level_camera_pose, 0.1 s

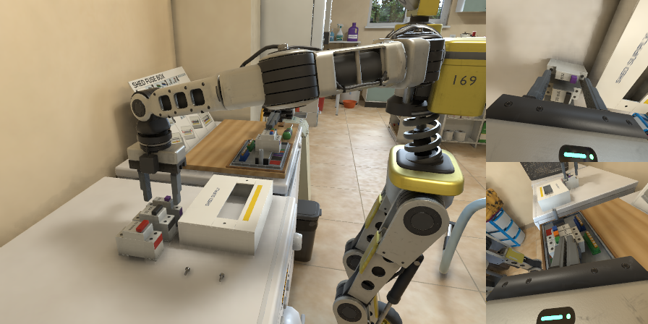R 92 326 1091, -39 36 -85, -91 -1 41, 3. L -184 354 633, 0 100 0, 97 0 -24, 60. Base. Camera 1277, 0 39 92, 100 1 0
R523582523461536415409499541003 L454588408500600500597500476060 B500500500

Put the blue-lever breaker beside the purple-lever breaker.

R523583523462537416409500541006 L456584411500600500597500476060
